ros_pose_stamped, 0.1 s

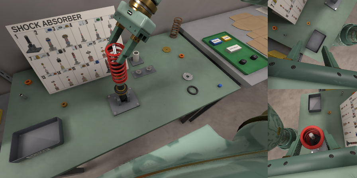R 437 -85 315, -14 66 -73, 98 20 0, 58. L 453 327 365, 11 -33 -94, -96 -29 -1, 56. Camera 161 -28 543, 50 -21 -84, -39 -92 0
right_pose: {position: {x: 0.4373, y: -0.0849, z: 0.3151}, orientation: {x: -0.590, y: -0.720, z: -0.230, w: 0.282}}
right_gripper: {position: 0.0578}
left_pose: {position: {x: 0.4526, y: 0.3266, z: 0.3651}, orientation: {x: 0.790, y: -0.586, z: 0.146, w: 0.104}}
left_gripper: {position: 0.0563}

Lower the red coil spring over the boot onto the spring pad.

right_pose: {position: {x: 0.4380, y: -0.0841, z: 0.3103}, orientation: {x: -0.593, y: -0.721, z: -0.223, w: 0.283}}
right_gripper: {position: 0.0478}
left_pose: {position: {x: 0.4541, y: 0.3269, z: 0.3644}, orientation: {x: 0.791, y: -0.586, z: 0.145, w: 0.104}}
